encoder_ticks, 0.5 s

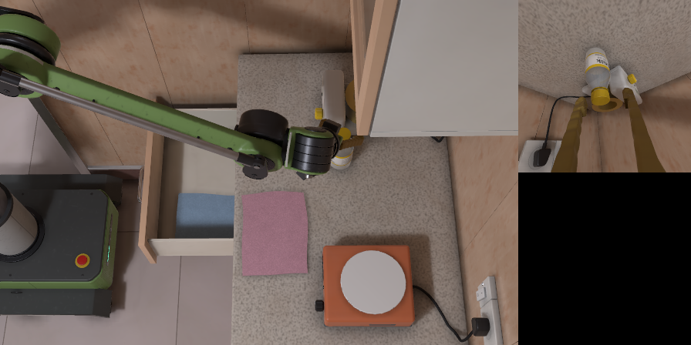R joints 10 54 115 37 79 103, 1028 -16 510, 28 55 -79, -89 46 0, 70. Torso joints 286. Camera 914 -723 1923, -4 40 -92, 100 1 -4
2159,2664,3362,2467,2943,3224,70,286

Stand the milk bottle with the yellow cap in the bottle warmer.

2158,2664,3361,2466,2944,3225,24,286
